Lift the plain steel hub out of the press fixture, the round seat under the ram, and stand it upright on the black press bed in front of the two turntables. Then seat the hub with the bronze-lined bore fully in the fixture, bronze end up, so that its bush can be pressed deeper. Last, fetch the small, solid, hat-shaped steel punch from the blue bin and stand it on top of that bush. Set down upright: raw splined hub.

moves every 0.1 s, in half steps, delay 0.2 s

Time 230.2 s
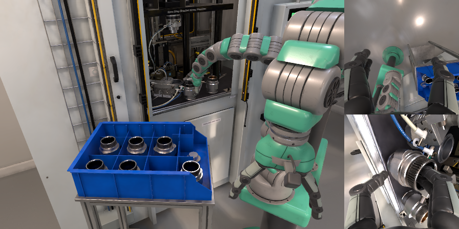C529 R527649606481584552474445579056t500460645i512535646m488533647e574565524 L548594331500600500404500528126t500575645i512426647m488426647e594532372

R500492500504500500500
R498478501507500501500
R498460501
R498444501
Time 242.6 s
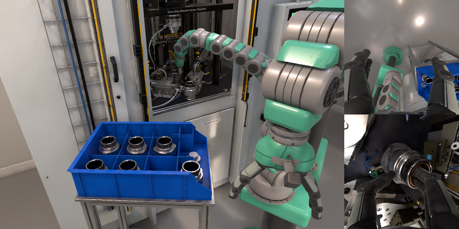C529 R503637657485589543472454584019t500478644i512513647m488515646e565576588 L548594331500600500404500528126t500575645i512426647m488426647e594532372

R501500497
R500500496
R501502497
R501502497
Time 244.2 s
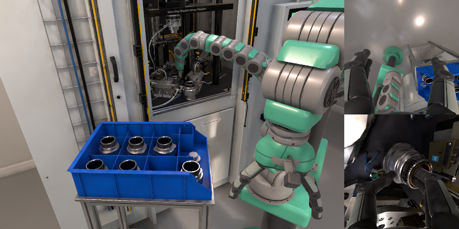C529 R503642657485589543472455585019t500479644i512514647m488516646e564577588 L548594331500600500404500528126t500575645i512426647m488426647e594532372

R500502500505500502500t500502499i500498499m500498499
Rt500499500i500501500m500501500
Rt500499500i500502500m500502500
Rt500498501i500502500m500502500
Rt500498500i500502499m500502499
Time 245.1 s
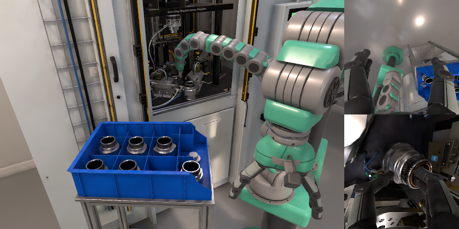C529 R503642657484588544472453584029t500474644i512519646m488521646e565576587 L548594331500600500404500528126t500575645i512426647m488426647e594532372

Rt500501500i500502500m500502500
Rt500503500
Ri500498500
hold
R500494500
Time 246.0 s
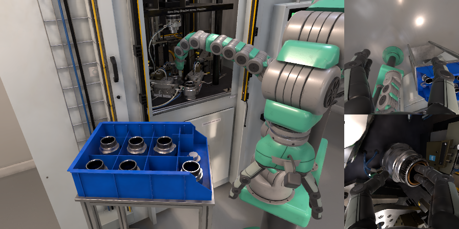C529 R503641657484588545472453584054t500464645i512535646m488535646e565575587 L548594331500600500404500528126t500575645i512426647m488426647e594532372

R521418472
R531420453498502501500
R536440437496506505500
R539464426492508507500
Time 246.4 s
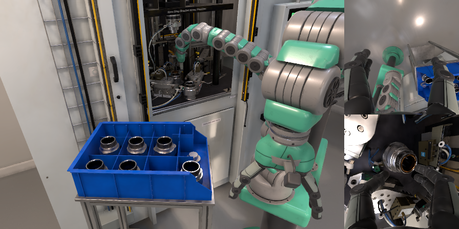C529 R506624652484588545472452583054t500464645i512535646m488535646e567568584 L548594331500600500404500528126t500575645i512426647m488426647e594532372

R541472413490510508500
R542474406491510509500
R541480400491510509500
R538484395491510509500e538456404
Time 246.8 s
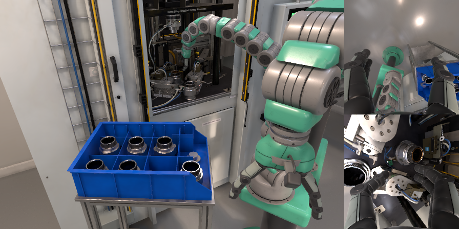C529 R514616637481589542480454587054t500464645i512535646m488535646e575553569 L548594331500600500404500528126t500575645i512426647m488426647e594532372

R538490390490510508500
R536494391490510508500
R532498389489510508500
R533500390489512508500
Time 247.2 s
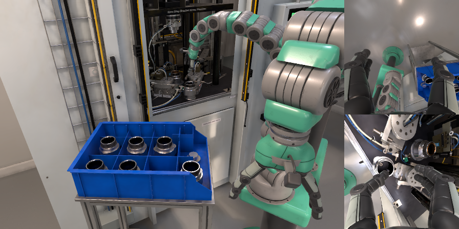C529 R522613615476589539489457590054t500464645i512535646m488535646e584543548 L548594331500600500404500528126t500575645i512426647m488426647e594532372

R535498389490512508500
R533498390490510508500
R533496390489510508500
R533498390489510508500
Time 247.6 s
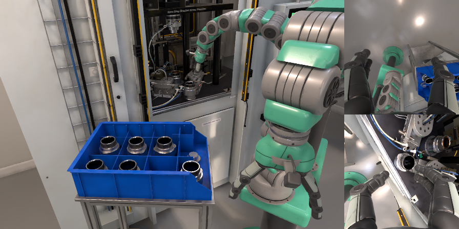C529 R529613592473589536499462593054t500464645i512535646m488535646e593538528 L548594331500600500404500528126t500575645i512426647m488426647e594532372

R532496389490510508500
R530500388490510508500
R524500386489510508500
R519500385489510508500
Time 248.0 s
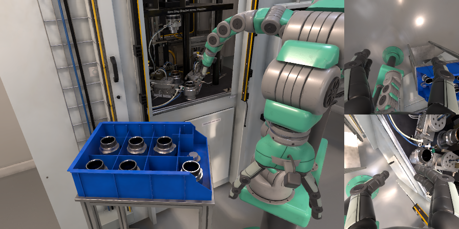C529 R536612570468589533508468594054t500464645i512535646m488535646e605536509 L548594331500600500404501528126t500575645i512426647m488426647e594532372

R514502385490510508500
R507506384490508508500
R502506383489504506500
R498506385489502504500e535508451
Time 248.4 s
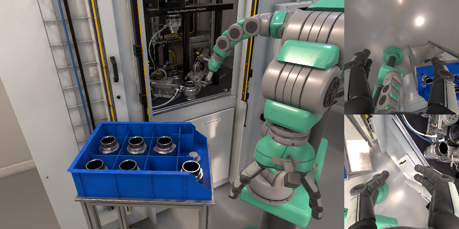C529 R540612550464588531516474595054t500464645i512535646m488535646e615538491 L548594331500600500404501528126t500575645i512426647m488426647e594532372

R494508385489500501500e529494475
R488510386488498500500e522488486
R481508387489498501500e514490488
R478508389489498501500e506494485
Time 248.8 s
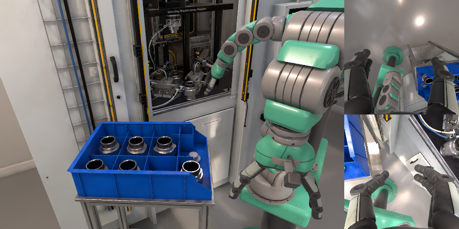C529 R539614523461589525519481596054t500464645i512535646m488535646e623540480 L548594331500600500404501528126t500575645i512426647m488426647e594532372

R475510388489498501500e499496485
R473510389489496504500e491496487
R472510390489496504500e486496487
R472510390490498503500e481498486
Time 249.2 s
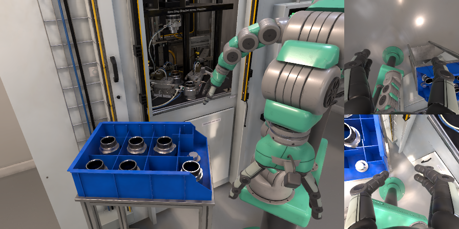C529 R535616500460590519518487597054t500464645i512535646m488535646e624539476 L548594331500600500404501528126t500575645i512426647m488426647e594532372

R472514390489498501500e476498486
R473520392489498504500e471502484
R474534398489498504500e470508482
R477554408489498504500
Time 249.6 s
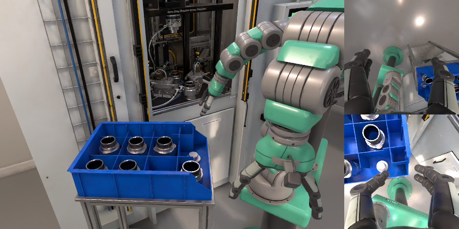C529 R530619477459590513517494598054t500464645i512535646m488535646e620539472 L548594331500600500404500528126t500575645i512426647m488426647e594532372

R481582433e465532474
R487596459
R494596481
R497584495498498501500
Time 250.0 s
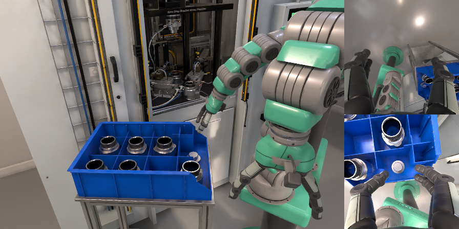C529 R525631460457590508517499599054t500464645i512535646m488535646e614544466 L548594331500600500404500528126t500575645i512426647m488426647e594532372

R501560502
R499534503
R500516500
R500506500
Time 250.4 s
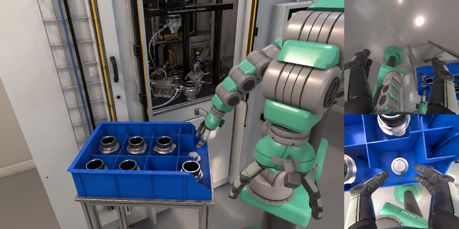C529 R525646459457590507516500599054t500464645i512535646m488535646e608551462 L548594331500600500404500528126t500575645i512426647m488426647e594532372

hold
hold
R489524497
R481546494
R479556495
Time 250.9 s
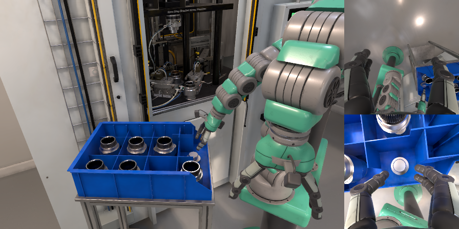C529 R525648459457590507516500599054t500464645i512535646m488535646e608552462 L548594331500600500404500528126t500575645i512426647m488426647e594532372

R485550497
R487540498
R490530499
R494526501
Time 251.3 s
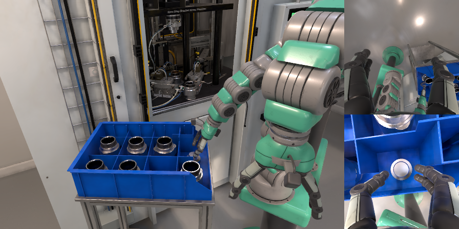C529 R521656458457590507516500599054t500464645i512535646m488535646e601557459 L548594331500600500404500528126t500575645i512426647m488426647e594532372

R496524502
R498516501
hold
hold
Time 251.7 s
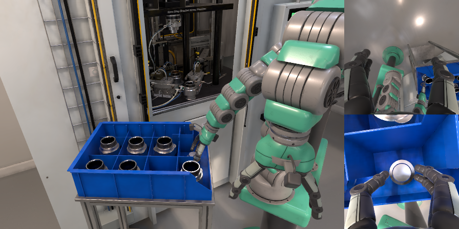C529 R519663458457590507516500599054t500464645i512535646m488535646e598561458 L548594331500600500404500528126t500575645i512426647m488426647e594532372

hold
Rt500505500i500495500m500496500
hold
Rt500505500m500496500
Rt500505500i500496500m500496500
Rt500505500i500496500m500496500
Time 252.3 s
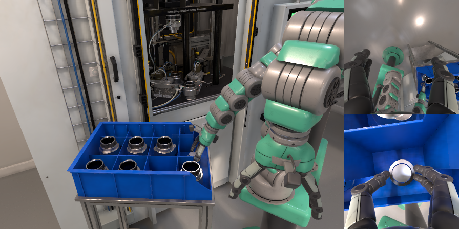C529 R519664458457590507516500599050t500466645i512533646m488534646e598561458 L548594331500600500404500528126t500575645i512426647m488426647e594532372

Rt500505500i500496500m500496500
Rt500499500i500496500m500496500
Rt500499500i500496500m500500501
Rt500506499m500496500
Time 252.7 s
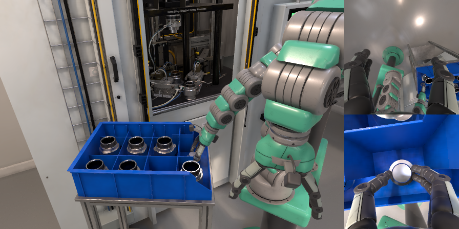C529 R519664458457590507516500599041t500472646i512527646m488532646e598561458 L548594331500600500404500528126t500575645i512426647m488426647e594532372

Rt500518495i500489497m500488498
Rt500527490i500481494m500480495
Rt500528489i500479493m500477494
Ri500479493m500475493
Rt500527489i500479493
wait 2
R500494500
R500486500
R500474500
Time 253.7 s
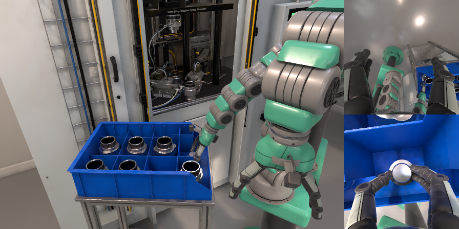C529 R519664458457590507516500599037t500474645i512525646m488532647e598561458 L548594331500600500404500528126t500575645i512426647m488426647e594532372

R504466500i500476491m500485495
R508450498
R510430497
R507410496
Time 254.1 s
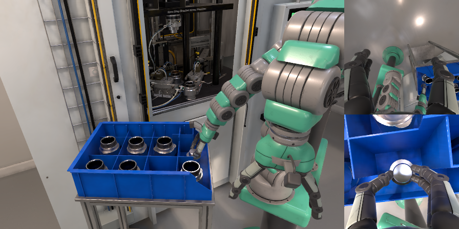C529 R520659458457590507516500599033t500475645i512527647m488525645e599559459 L548594331500600500404500528126t500575645i512426647m488426647e594532372

R504396500
R501384502
R503382510e528446530
R510386531500504500500e530446538
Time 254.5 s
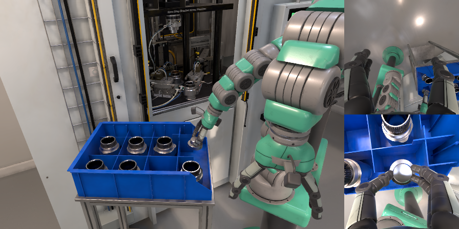C529 R521641458457590507516500599033t500475645i512527647m488525645e606551461 L548594331500600500404500528126t500575645i512426647m488426647e594532372

R516402558501508502500e533452543
R526434584501514502500e538464545
R532460599501516502500
R536476608501518502500
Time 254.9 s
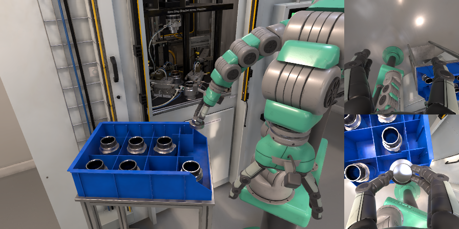C529 R524620466457590508520500598033t500475645i512527647m488525645e613541469 L548594331500600500404500528126t500575645i512426647m488426647e594532372

R536484611503518501500
R534484611503518501500
R534486611503518501500
R534488611501518502500
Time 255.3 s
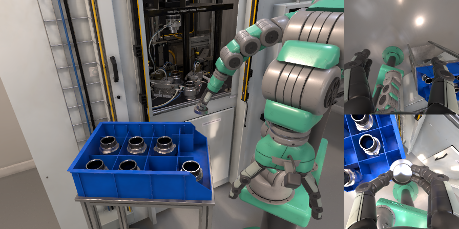C529 R531616488457589514531501595033t500475645i512527647m488525645e621536478 L548594331500600500404500528126t500575645i512426647m488426647e594532372

R534486611501520502500
R530486613503520501500e516488546
R526490614503518501500
R520490615503518501500
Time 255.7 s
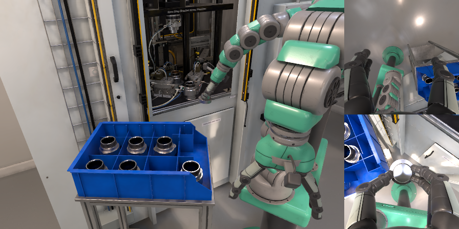C529 R538614511459589519543501590033t500476645i512527647m488525645e626534488 L548594331500600500404500528126t500575645i512426647m488426647e594532372

R514488618503518501500
R507488617503518501500
R503490617503516501500
R497492618503514501500
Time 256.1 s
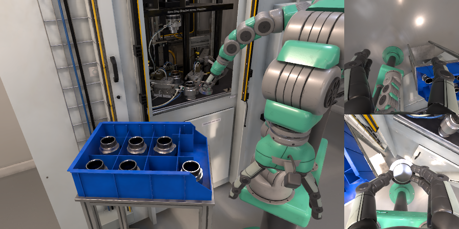C529 R542613535461589524554501584033t500476645i512527647m488525645e627532498 L548594331500600500404500528126t500575645i512426647m488426647e594532372

R489494618503512501500
R482498617502510499500
R477500615500510500500
R471500614500508500500e455506584
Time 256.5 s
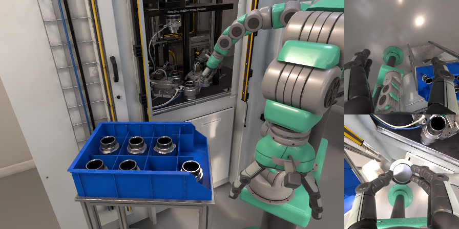C529 R540612559464589527561501579033t500476645i512527647m488525645e621530511 L548594331500600500404500528126t500575645i512426647m488426647e594532372

R465500615503508501500e451510586
R464502613503508501500
R461498612503510501500
R464500613501510502500i500475490m500486496
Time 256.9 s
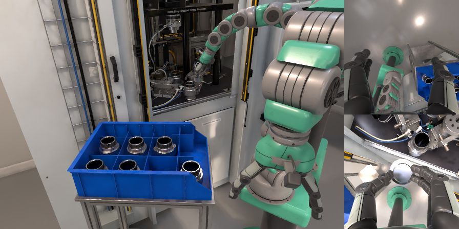C529 R534613582466590529565500576033t500476645i512527647m488525645e611531529 L548594331500600500404500528126t500575645i512426647m488426647e594532372

R462500614501508502500
R462502614503508501500
R460500613503508501500
R460502611503510501500
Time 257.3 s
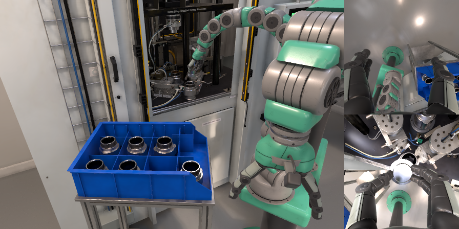C529 R528614602468590529569501572033t500476645i512526646m488525645e600535546 L548594331500600500404500528126t500575645i512426647m488426647e594532372

R459506612501510502500
R457510608
R455514609
R456518599504502503500
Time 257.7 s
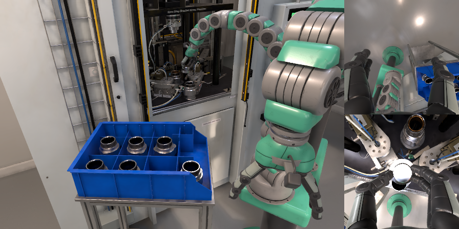C529 R519616627471591531574501567033t500476645i512526646m488525645e589542563 L548594331500600500404500528126t500575645i512426647m488426647e594532372

R461516587
R469514572
R476512556
R484506536
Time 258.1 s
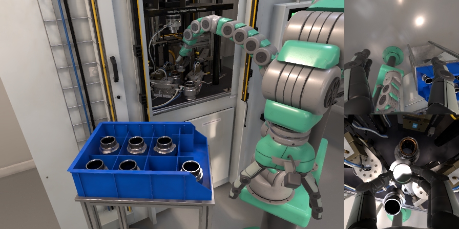C529 R511619645471591531575500567033t500476645i512526646m488525645e578554580 L548594331500600500404500528126t500575645i512426647m488426647e594532372

R489506522
R494498510
hold
hold
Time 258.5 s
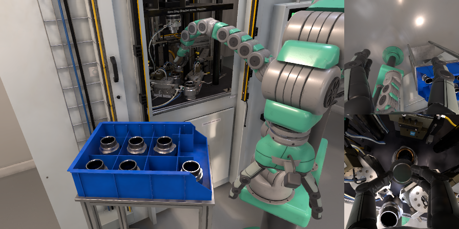C529 R507622654471590532575501566033t500476645i512526646m488525645e574561587 L548594331500600500404500528126t500575645i512426647m488426647e594532372

hold
R494498510
R488500520
R481504531
R477508538
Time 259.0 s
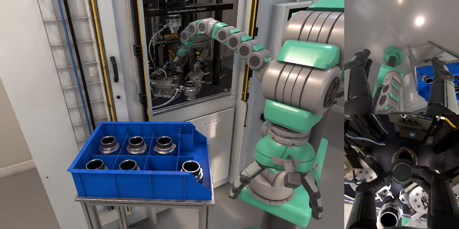C529 R507622654471590533575500566033t500476645i512526646m488525645e573562588 L548594331500600500404500528126t500575645i512426647m488426647e594532372

R478504535
R487510526
R493508513
R498514508
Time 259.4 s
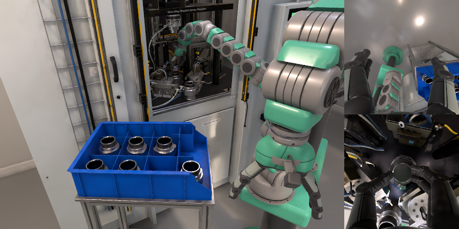C529 R503623661471590532575500566033t500476645i512526646m488525645e567573595 L548594331500600500404500528126t500575645i512426647m488426647e594532372

R499508503
R500510500
R501510497
R502510499
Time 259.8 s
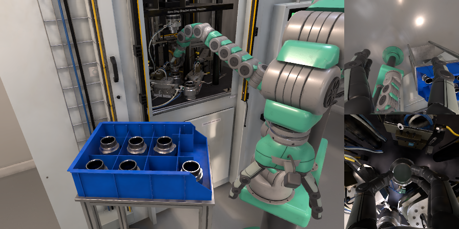C529 R501626664471590532575500566033t500476645i512526646m488525645e565576597 L548594331500600500404500528126t500575645i512426647m488426647e594532372

hold
R500502500m500487497
R500502500
R500502500500500500500
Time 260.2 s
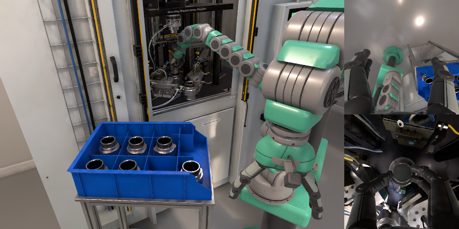C529 R501627663471590533575500566033t500475645i512526646m488524645e566575596 L548594331500600500404500528126t500575645i512426647m488426647e594532372

R500496500
hold
hold
hold
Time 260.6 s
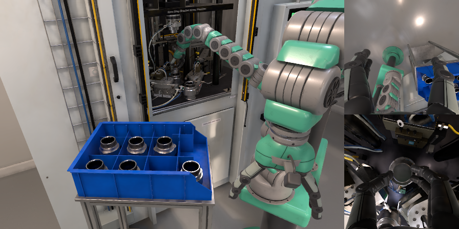C529 R501627663471590532575500566033t500475645i512526646m488525645e565576596 L548594331500600500404500528126t500575645i512426647m488426647e594532372

R500496500
hold
hold
hold
hold
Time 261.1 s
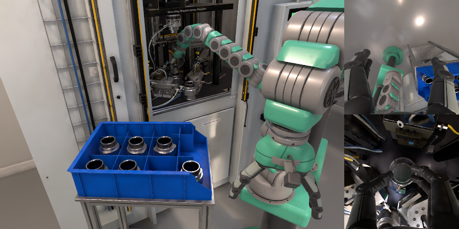C529 R501627663471590532575500566033t500475645i512526646m488525645e566576596 L548594331500600500404500528126t500575645i512426647m488426647e594532372

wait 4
R500500500t500515495i500485495m500493498
Rt500501500i500498500m500499500
Rt500499500i500501500m500501500
Rt500499500i500501500m500501500
Rt500499499i500502499m500502500
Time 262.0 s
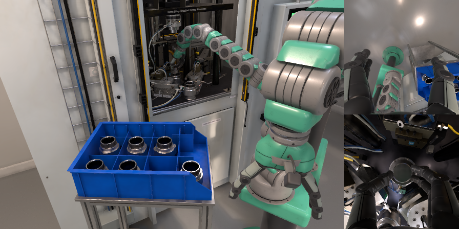C529 R501627663471590532575500566034t500475645i512527647m488525645e566576596 L548594331500600500404500528126t500575645i512426647m488426647e594532372

Rt500498499m500503500
Rt500491500i500508500m500509501
Rt500485500i500512500m500514501
Rt500486501i500512501m500513501
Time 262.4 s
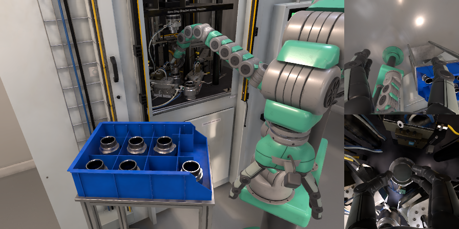C529 R501627663471590533575500566039t500472645i512530646m488528645e566576596 L548594331500600500404500528126t500575645i512426647m488426647e594532372

Ri500508500
hold
hold
R503496496m500501500
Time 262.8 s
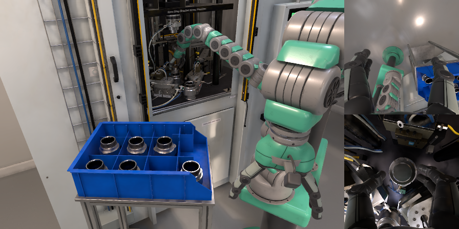C529 R501627663471590533575500566068t500457646i512542647m488542647e566576596 L548594331500600500404500528126t500575645i512426647m488426647e594532372

R509486491
R515474482
R522464470
R527460453
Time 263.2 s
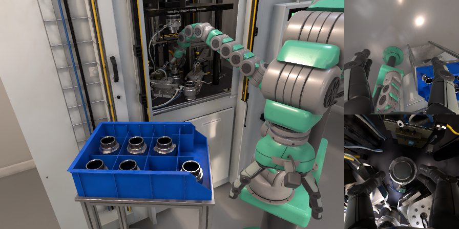C529 R502625662471590533575500566069t500456646i512543647m488542647e567574595 L548594331500600500404500528126t500575645i512426647m488426647e594532372

R533464439
R536470428
R541476416
R544472410
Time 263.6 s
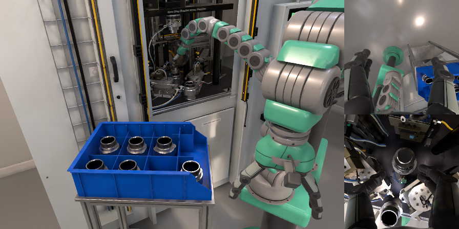C529 R508618652470590533575500566069t500456646i512543647m488543647e574561587 L548594331500600500404500528126t500575645i512426647m488426647e594532372

R546472406
R546472406
R548476405
R546474406
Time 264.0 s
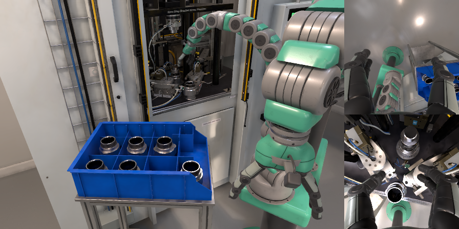C529 R517613634470589534575500566069t500456646i512543647m488543647e585546571 L548594331500600500404500528126t500575645i512426647m488426647e594532372

R545478411
R541484421
R530484438
R520490457
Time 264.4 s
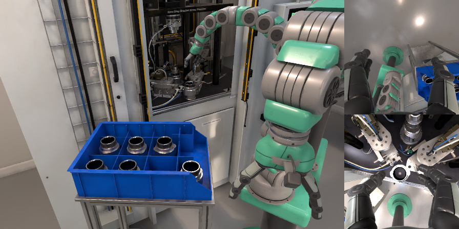C529 R527608615470589534575500566069t500456646i512543647m488543647e596536554 L548594331500600500404500528126t500575645i512426647m488426647e594532372

R510492476
hold
hold
hold
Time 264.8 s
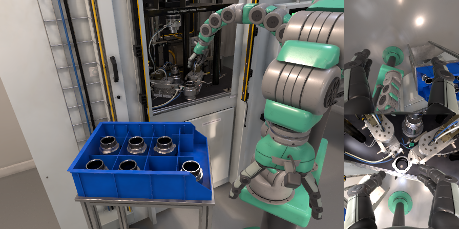C529 R531607607470590533575500566069t500456646i512543647m488543647e602533546 L548594331500600500404500528126t500575645i512426647m488426647e594532372

hold
hold
hold
hold
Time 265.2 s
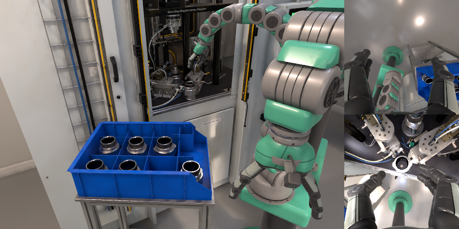C529 R531607607471590533575500566069t500456646i512543647m488543647e601533546 L548594331500600500404500528126t500575645i512426647m488426647e594532372

hold
hold
hold
hold
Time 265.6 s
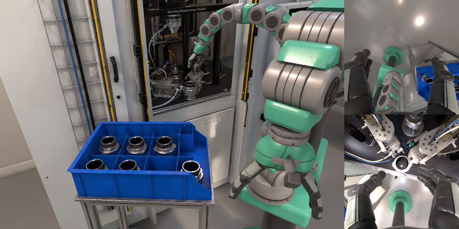C529 R531607607471590533575500566069t500456646i512543647m488543647e601533546 L548594331500600500404500528126t500575645i512426647m488426647e594532372

hold
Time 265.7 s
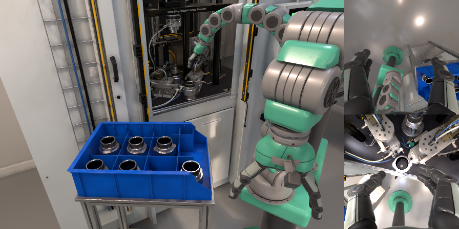C529 R531607607471590533575500566069t500456646i512543647m488543647e601533546 L548594331500600500404500528126t500575645i512426647m488426647e594532372

hold
hold
hold
hold
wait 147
done
